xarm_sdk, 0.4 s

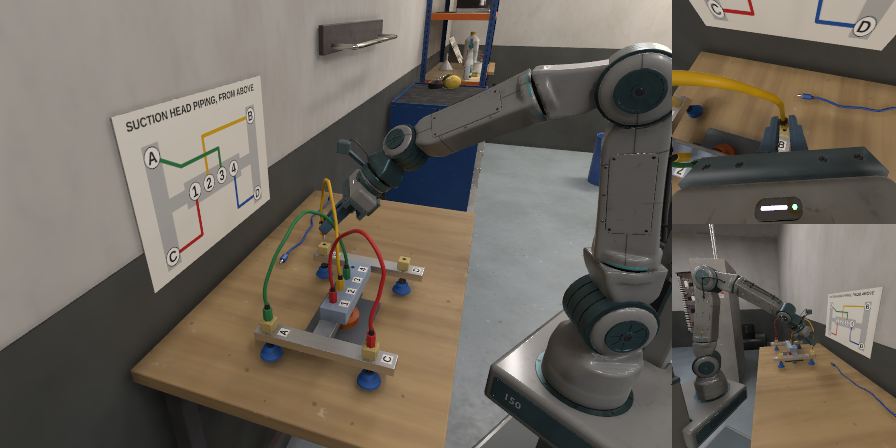R 337 -449 129, 53 -43 -73, -62 -79 1, 13. Base. Camera 776 163 525, -54 -71 -46, -80 60 0
arm.set_servo_cartesian([336.5, -448.8, 128.7, 179.2, -42.7, -37.7])
arm.set_gripper_position(102)
base.move(0.0, 0.0, 0.0)

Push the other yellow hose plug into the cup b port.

arm.set_servo_cartesian([338.1, -448.2, 126.7, 180.4, -43.2, -38.2])
arm.set_gripper_position(0)
